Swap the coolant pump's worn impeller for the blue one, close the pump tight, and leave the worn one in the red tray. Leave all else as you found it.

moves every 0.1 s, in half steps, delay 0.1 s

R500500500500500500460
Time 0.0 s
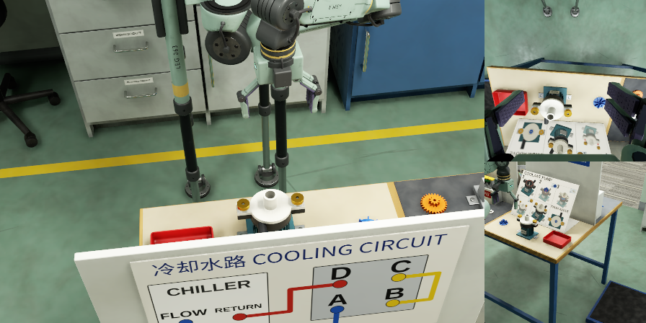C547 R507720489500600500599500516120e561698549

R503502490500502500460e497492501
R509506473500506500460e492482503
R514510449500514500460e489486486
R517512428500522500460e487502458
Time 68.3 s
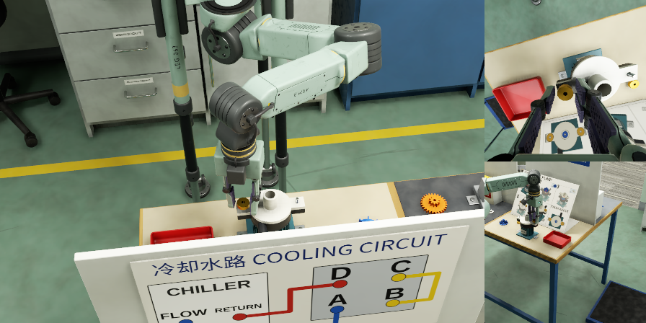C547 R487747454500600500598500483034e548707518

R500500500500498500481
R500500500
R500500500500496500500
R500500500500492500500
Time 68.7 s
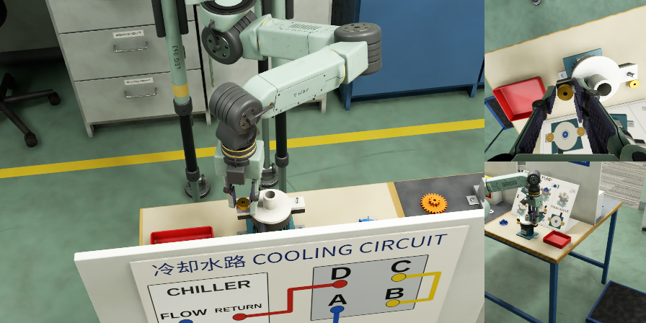C547 R487747454500600500599500483027e548707518

R500500500500482500500
R500500500500448500500
R500498500500410500500e496466513
R500498500500390500500
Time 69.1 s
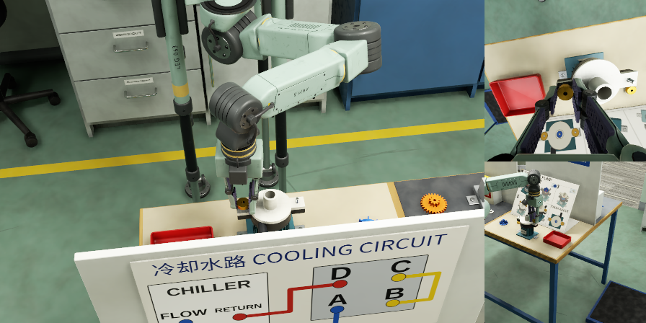C547 R487747454500600500600500500024e548705518

R500498500500388500500
R500498500500386500500e496478509
R502498501500384500500e497488505
R502498501500384500500e500500500
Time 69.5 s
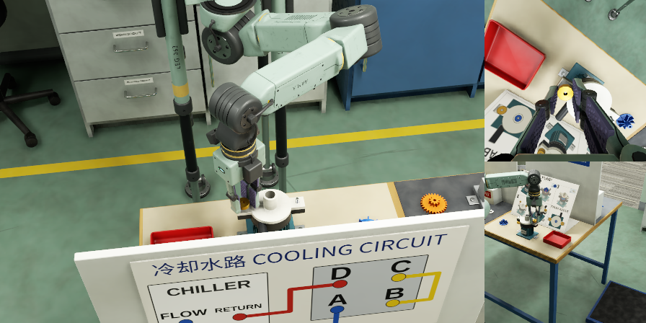C547 R487747454500600500570500572024e547698521

R502498501500386500500e500500500
R500498500500388500500e499494502
R499496502500386500500e500500500
R500496500500386500500e500498500
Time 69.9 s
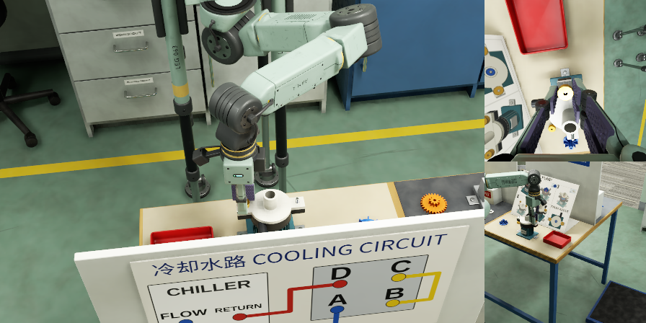C547 R487747454500600500495500600024e547698521

R502496501500386500500e501504498
R502496501500386500500e500500500
R500496500500388500500e501504498
R500496500500388500500
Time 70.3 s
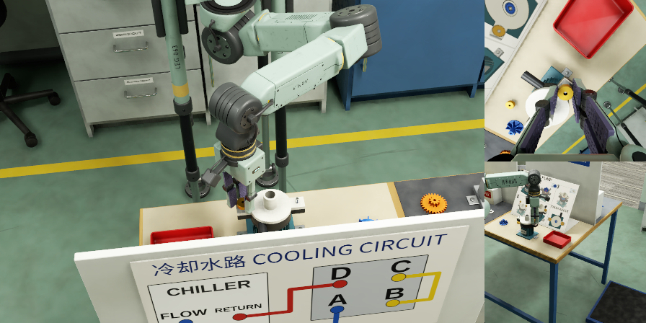C547 R488747454500600500423500564024e547698521

R500496500500386500500e500500500
R500496500500388500500e499498502
R500496500500386500500e502508496
R500496500500388500500e499496502
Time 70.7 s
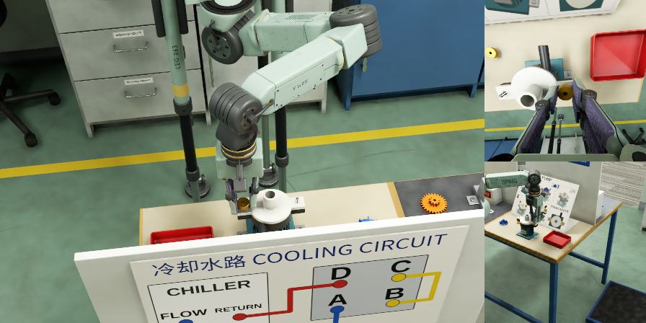C547 R488746454500600500401500489024e547698521

R500498500500388500500e500500500
R500498500500386500500e499496502
R500498500500384500500e501504498
R500498500500384500500e500500500
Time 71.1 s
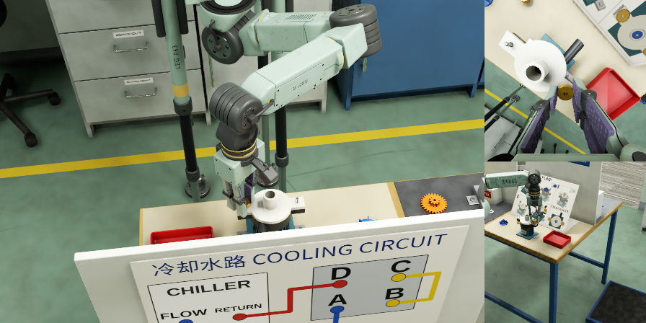C547 R488746454500600500439500421024e547698521

R500500500500386500500
R502500501500388500500e496486507
R500496500500394500500e499496502
R500492500500432500500
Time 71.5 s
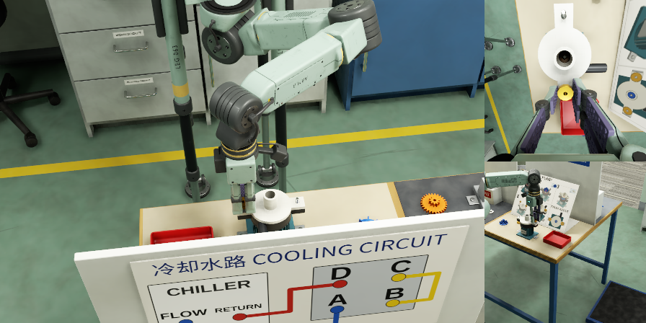C547 R488746454500600500517500401024e547696522

R499486502
R499488502
R499494502500500500500
hold
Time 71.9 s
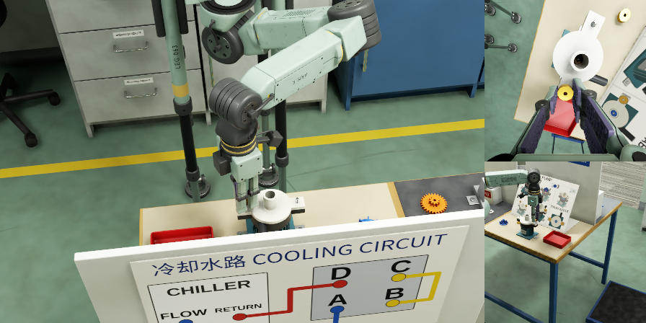C547 R488744454500600500545500411024e546695522

R500500500
R500498500
R500490500
R499478502500504500500
R491468505500524500500
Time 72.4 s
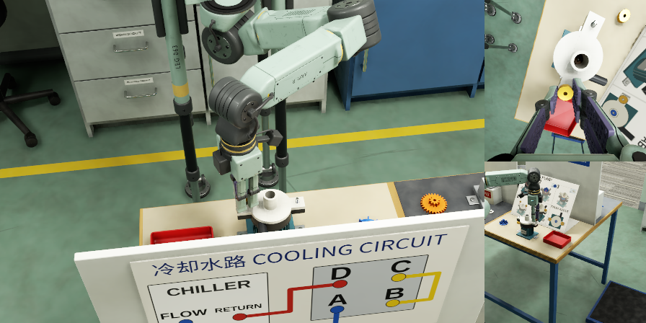C547 R487743454500600500545500411024e546695522

R479470512500548500500
R456492525500574500500e496520480
R440518537500592500500e498536472
R438542541501602498500e497548465
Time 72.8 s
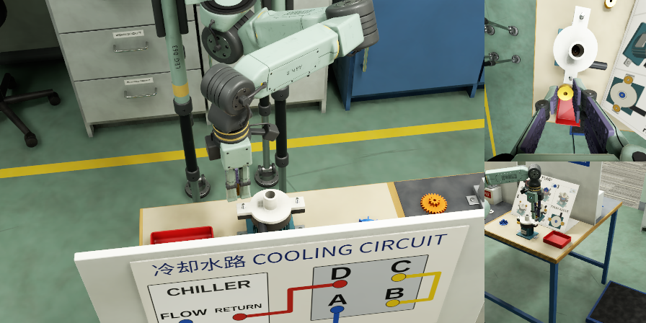C547 R483738457500600500516500401024e545695521

R445556540501606498500
R452570534502610501500
R458580526502610501500
R464586520502612501500
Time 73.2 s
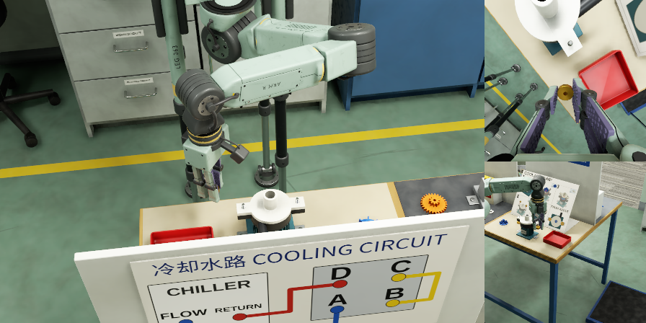C547 R471749465501600500443500418024e545706514

R470586516499608502500
R484574510499586502500
R496556505500560500500e507548495
R502536501500532500500
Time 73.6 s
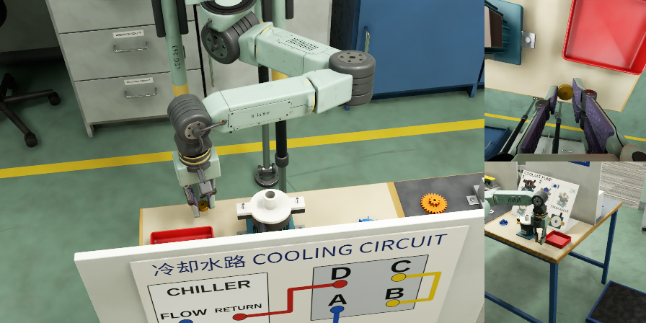C547 R465767468500600500403500477024e545719509

R502522501
R500510500
R500502500
hold
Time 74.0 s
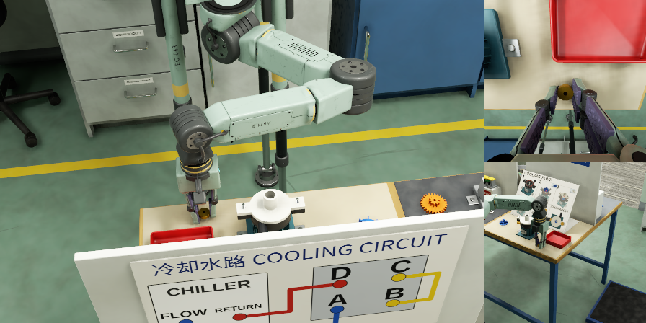C547 R465772469500600500400500491024e545724509

hold
R500502500500500500520
hold
hold
hold
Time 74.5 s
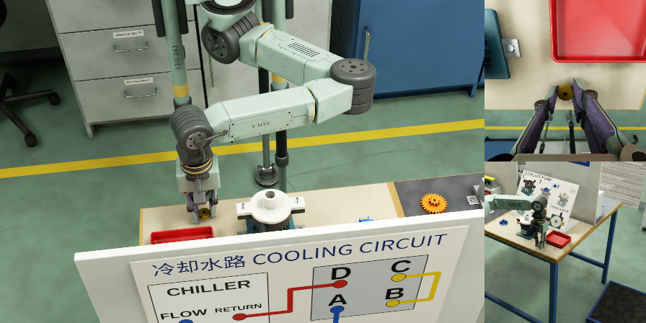C547 R465772469500600500400500491029e545724509

hold
hold
R500492500
R500480500
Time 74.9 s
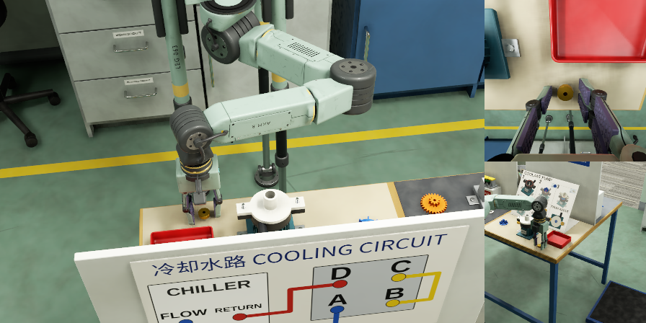C547 R465772469500600500400500491044e545724509

R503462499e501466507
R505440498e498440513
R515422496e500436518
R529410490
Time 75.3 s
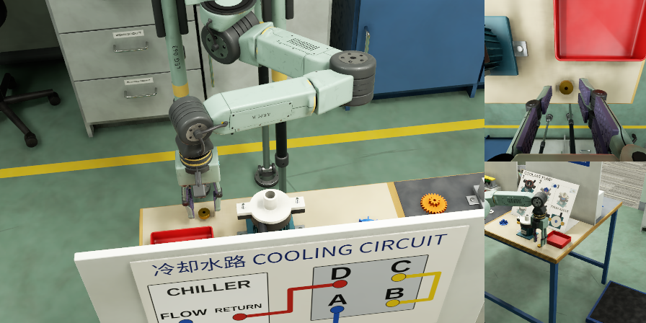C547 R466765468500600500400500491044e545717510

R544410483
R553418482
R567430477e514460536
R578442472e517456544
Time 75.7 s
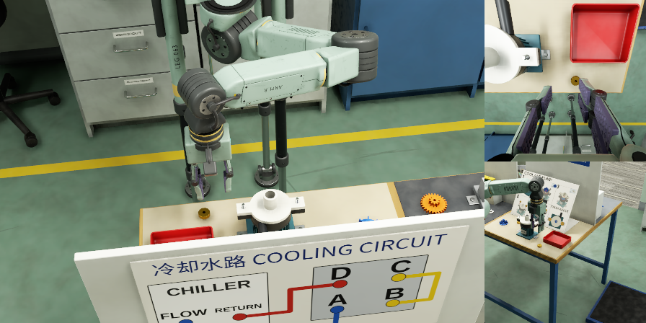C547 R474746466500600500400500491044e547708515

R587456467e517472537
R592470462
R580490468
R565506476
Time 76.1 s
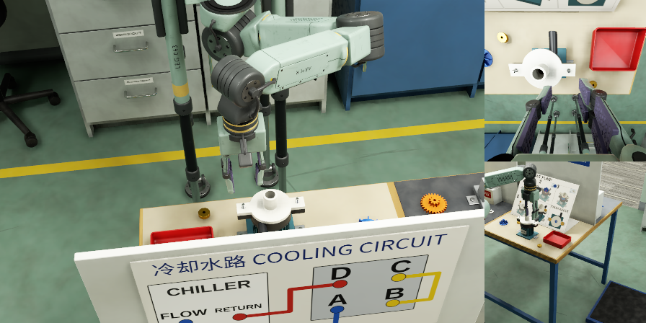C547 R491737459500600500400500491044e550702522

R540526486
R519544494
R506548496
R501536498
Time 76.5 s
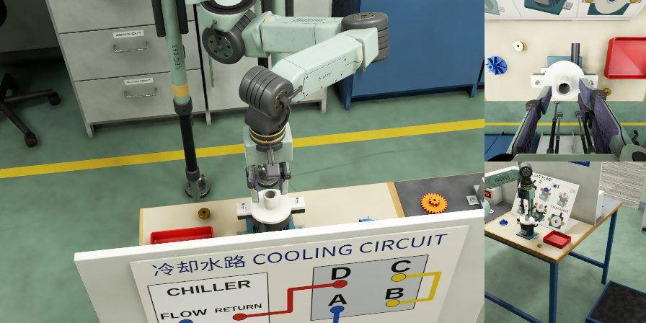C547 R501741456500600500400500491044e553706525

R501520498
hold
R500502500
hold
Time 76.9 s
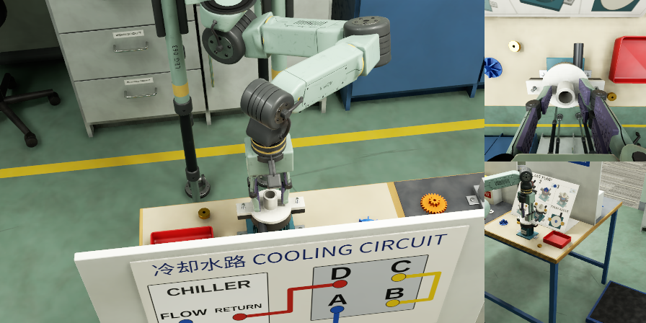C547 R501746455500600500400500491044e554708525

hold
R498500499500500500472
hold
R500500500
hold
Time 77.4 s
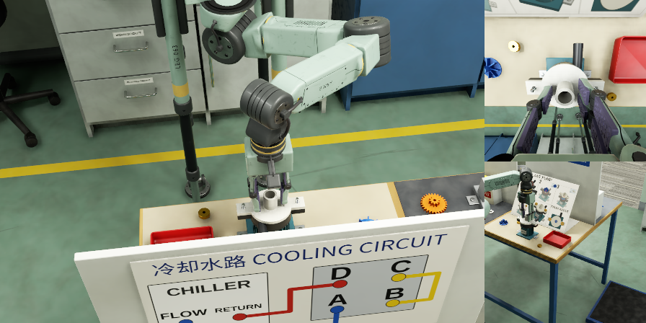C547 R501746455500600500400500491039e554708525

hold
hold
hold
hold
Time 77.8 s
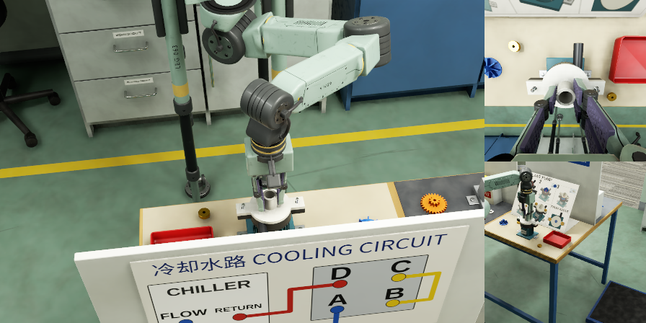C547 R501746455500600500400500491026e554708525

hold
hold
R500494500
R500484500
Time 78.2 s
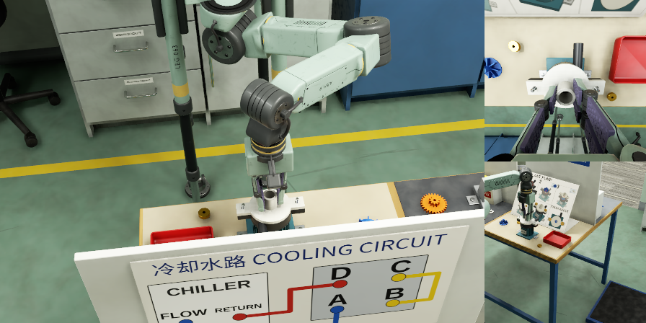C547 R501746455500600500400500491026e554708525

R500474500
R500472500
R502468501
R507462504
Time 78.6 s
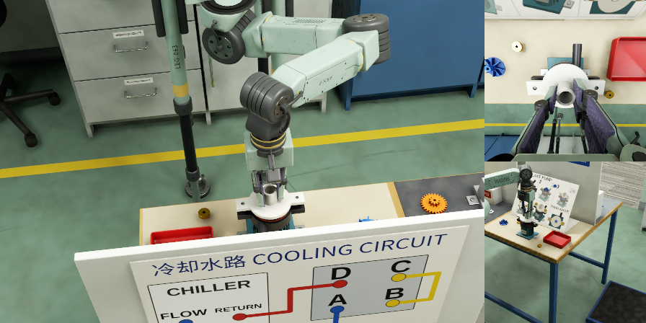C547 R501742455500600500400500491026e553706525

R522466511
R543476521
R569490532e528484561
R590502539e536488577
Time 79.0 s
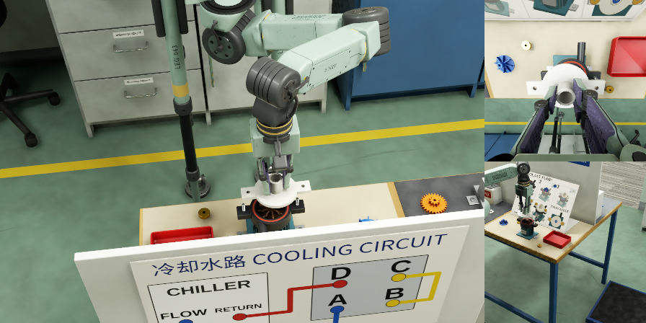C547 R506736458500600500400500491026e555703528

R601510543
R601512543
R587516536e526508566
R567524531e515492561
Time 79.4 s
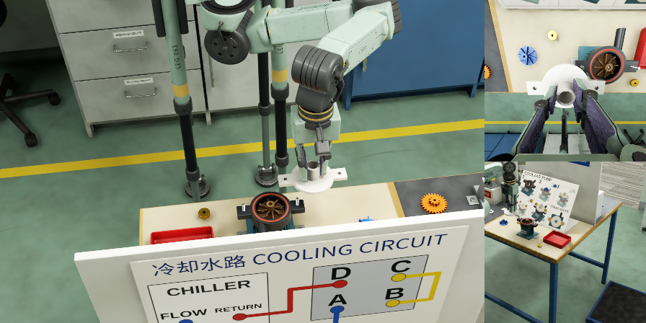C547 R525737466500600500400500491026e562704544

R545546522e512502544
R527574513
R513596504
R504602500
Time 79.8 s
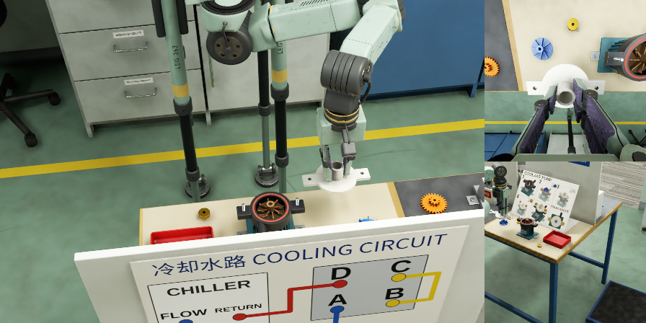C547 R536746471500600500400500491026e566706554

R498590499
R498570499
R498546499
R500528500
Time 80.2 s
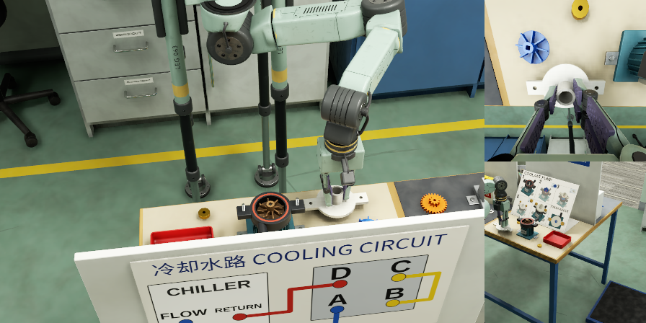C547 R536765471500600500400500491026e568714555

R500514500
R500506500
hold
hold
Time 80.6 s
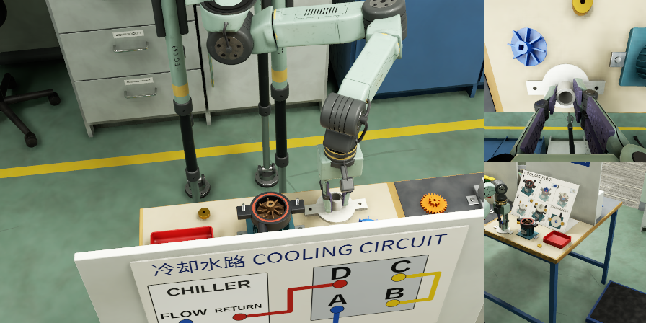C547 R536769471500600500400500491026e569716555

R500502500500500500518
hold
hold
hold
hold
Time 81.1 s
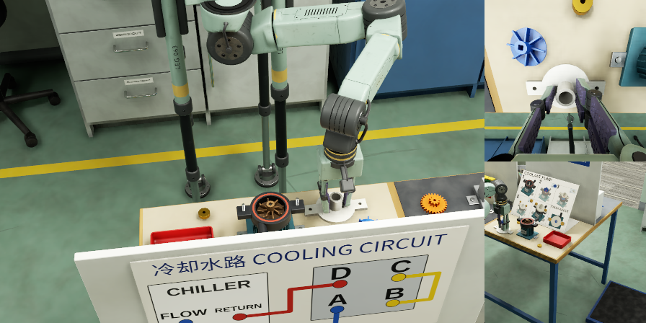C547 R536769471500600500400500491039e569716555

hold
R500494500
R499484502
R499474502
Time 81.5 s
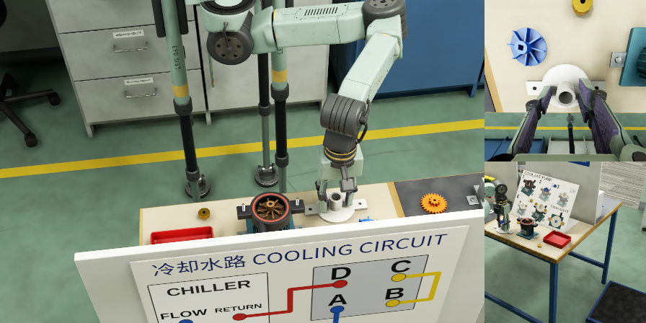C547 R536769471500600500400500491044e569716555

R499468502
R496460498
R493448496
R479434492
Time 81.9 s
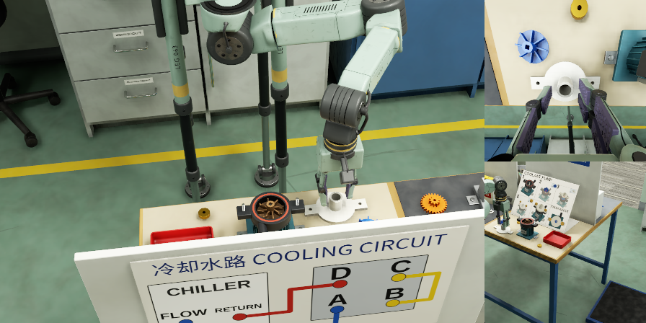C547 R536762471500600500400500491044e568713555

R463422484
R452424479
R449438477
R442458474
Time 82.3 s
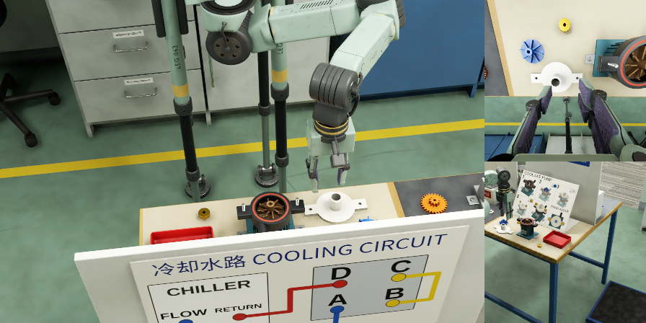C547 R529747468500600500400500491044e564705550

R427476467
R415488461
R411498459
R421506466
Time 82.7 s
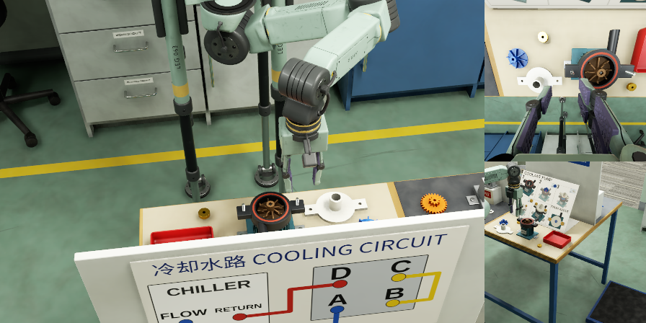C547 R515741462500600500400500491044e558699538

R439518475
R460528481
R483536489
R494534495
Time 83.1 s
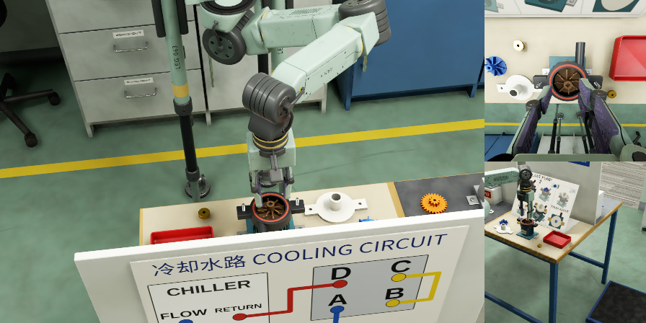C547 R502744456501600500400501491044e552699528

R500526500
R501514503
R502506501
hold
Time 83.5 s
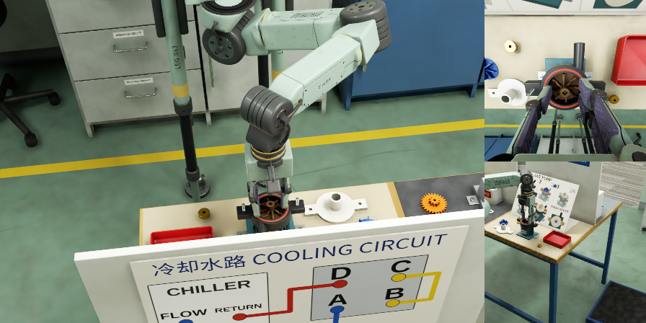C547 R501750455500600500400500491044e553701528

hold
hold
R500500500500500500463
hold
hold
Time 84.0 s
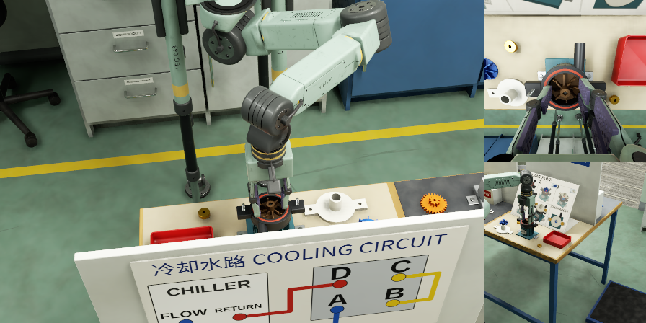C547 R501750455500600500400500491042e553701528

hold
hold
hold
hold
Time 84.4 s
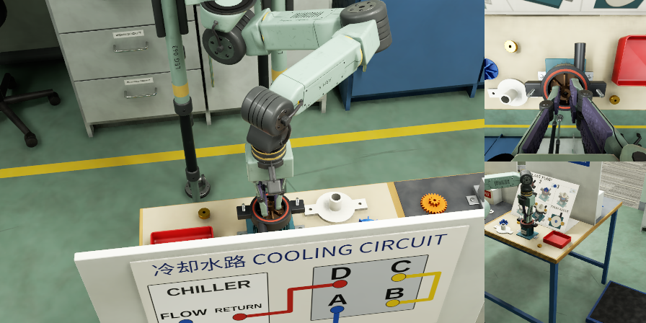C547 R501750455500600500400500491015e553701528

hold
hold
hold
R498494499
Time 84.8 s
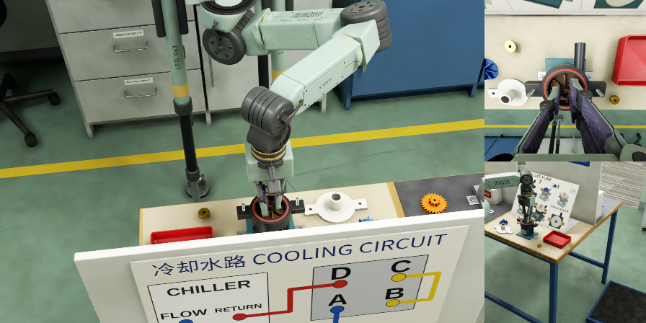C547 R501750455500600500400500491014e553701528

R497484501
R496476500
R497474501
R497472501
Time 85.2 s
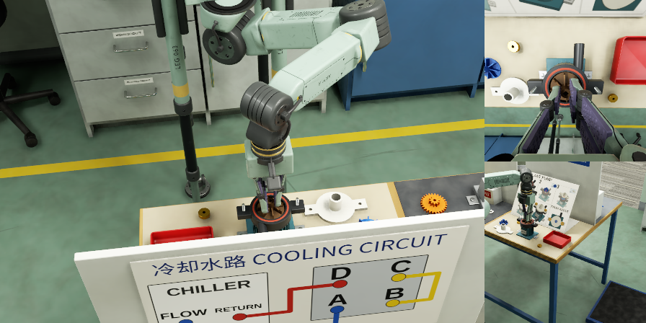C547 R501747455501600500400501491014e553700528

R496472500
R487468498
R478462494
R460466487
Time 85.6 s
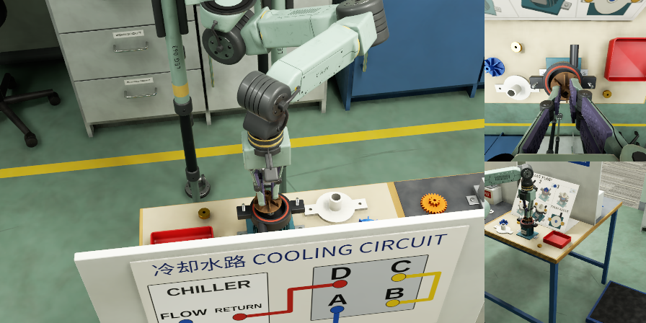C547 R499741455500600500400500491014e551697527

R433480478
R413496473e452496443
R407504472
R412518475
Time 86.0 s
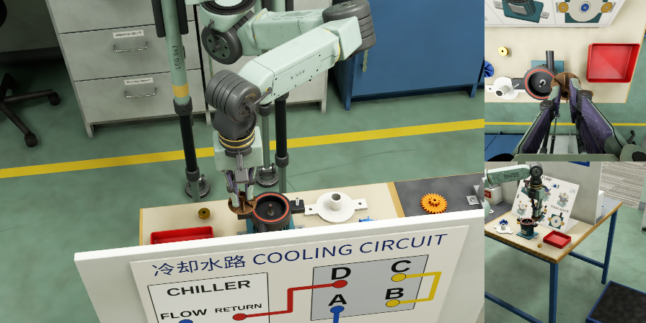C547 R485737450501600500400501491014e543694519

R424534478
R430552479
R431564477
R431566477
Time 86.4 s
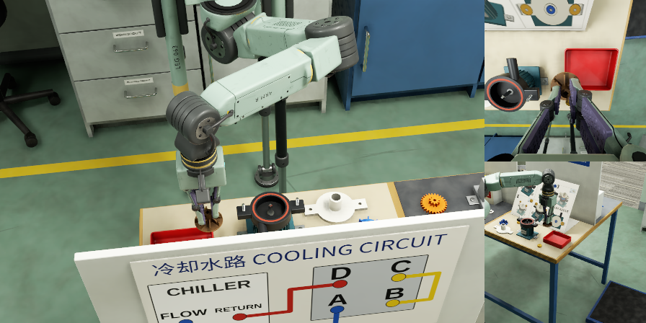C547 R469745446501600500400501491014e534696509

R436560480
R452546485
R465532490
R481516493
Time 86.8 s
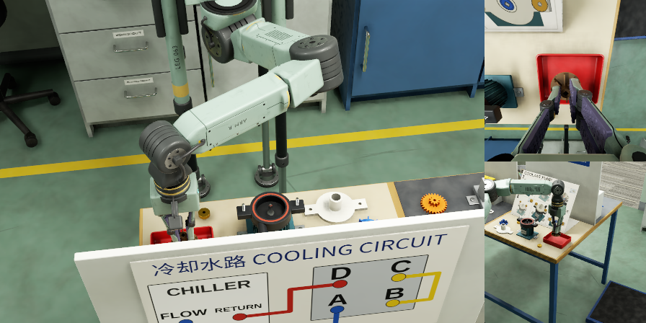C547 R457757442501600500400501491014e526701500

R492506498
hold
R500500500
hold
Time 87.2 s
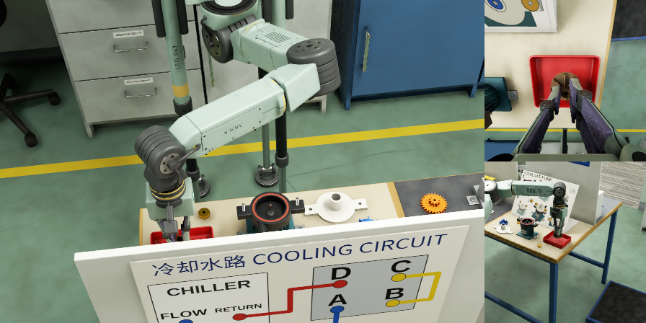C547 R455758441500600500400500491014e524702499

R500508500
R502524501
R500536500
R500538500
R500530500
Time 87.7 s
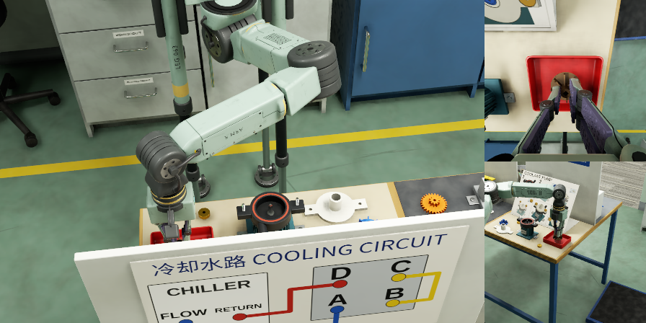C547 R455762441500600500400500491014e525704499

R500520500
R501512498
R500506500
R500502500
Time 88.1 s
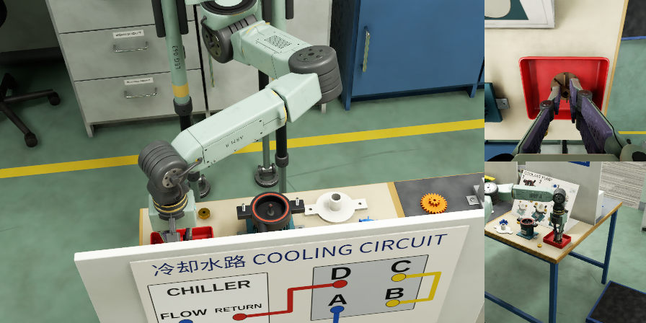C547 R455767441500600500400500491014e525706498

hold
hold
R500502500500500500516
hold
hold
